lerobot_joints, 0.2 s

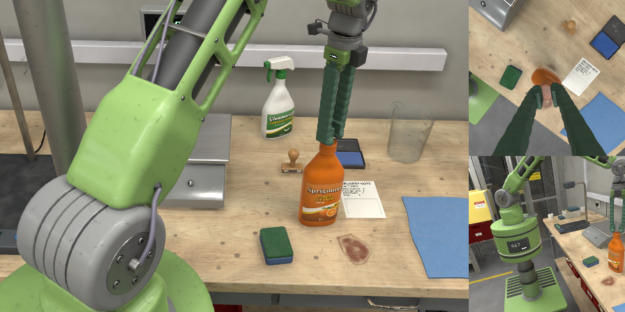R joints -56 46 76 0 58 99, 442 562 277, 0 0 -100, 68 74 0, 17. Torso joints 222. Camera 237 -409 950, -1 79 -61, 100 2 1
{"j1.pos": -56.4, "j2.pos": 46.1, "j3.pos": 75.9, "j4.pos": 0.2, "j5.pos": 58.2, "j6.pos": 98.9, "grip.pos": 12, "t1.pos": 221.9}

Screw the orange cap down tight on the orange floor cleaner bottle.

{"j1.pos": -56.4, "j2.pos": 46.3, "j3.pos": 75.7, "j4.pos": 0.2, "j5.pos": 58.3, "j6.pos": 98.8, "grip.pos": 11, "t1.pos": 221.9}
